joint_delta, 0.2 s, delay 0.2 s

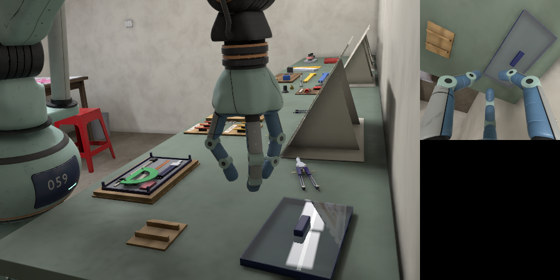R joints 15 42 69 3 61 -12, 579 -162 118, 0 0 -100, 100 -7 0, 36, tips 0 -26 147, 22 13 146, -23 13 147. Torso joints 255. Base. Camera 725 -635 316, -38 88 -28, 92 37 -7

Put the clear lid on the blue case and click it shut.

R453622291491581566501t500500500i500500500m500500500 B500500500
